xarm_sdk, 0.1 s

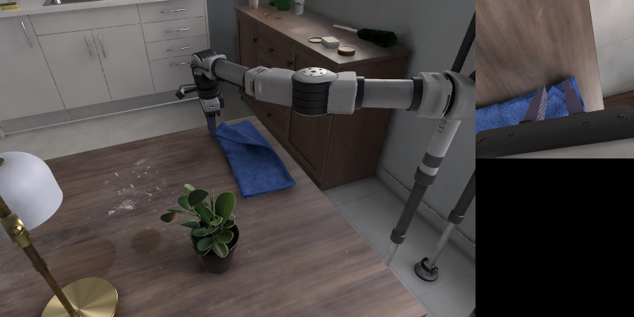R 699 -516 782, -1 0 -100, -9 -100 0, 29. Camera 914 356 1321, -26 -76 -60, -94 35 -3
arm.set_servo_cartesian([699.1, -516.4, 781.6, -179.8, 0.5, -5.3])
arm.set_gripper_position(228)

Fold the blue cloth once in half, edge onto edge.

arm.set_servo_cartesian([699.3, -516.5, 777.1, -179.9, 0.5, -5.3])
